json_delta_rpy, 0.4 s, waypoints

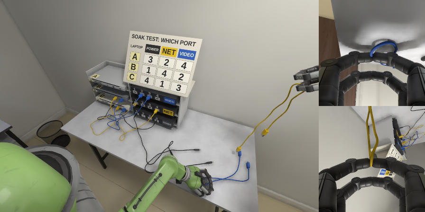R 668 -210 1296, 40 67 -63, -86 51 0, 0, tips 18 -8 131, 18 7 131, -18 5 131, -18 -5 131. L 430 -75 824, 27 -74 -62, 94 34 0, 0, tips 19 7 130, 18 -4 130, -18 -5 131, -18 5 131. Base. Head 25 41. Camera 109 34 1540, 68 32 -66, 42 -91 0

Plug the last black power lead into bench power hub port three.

{"right": {"position": {"x": 49.6, "y": 12.0, "z": 10.0}, "rotation": {"roll": 4.8, "pitch": -2.8, "yaw": -5.8}, "thumb": {"thumb_x": 0.0, "thumb_y": 13.1, "thumb_z": -9.0}, "index": {"index_x": 0.0, "index_y": -21.1, "index_z": -13.7}, "middle": {"middle_x": 0.0, "middle_y": -19.4, "middle_z": -14.3}, "ring": {"ring_x": 0.0, "ring_y": 19.5, "ring_z": -14.4}}, "left": {"position": {"x": 0.1, "y": 0.8, "z": 0.5}, "grip": 0.21, "thumb": {"thumb_x": 0.0, "thumb_y": 13.0, "thumb_z": 0.3}, "index": {"index_x": 0.0, "index_y": -17.4, "index_z": 0.3}, "middle": {"middle_x": 0.0, "middle_y": -13.6, "middle_z": 0.0}, "ring": {"ring_x": 0.0, "ring_y": 13.0, "ring_z": -1.0}}, "base": {"forward": 0.2, "left": 0.0, "turn_left": 0.0}, "head": {"pan": -0.1, "tilt": 0.0}}
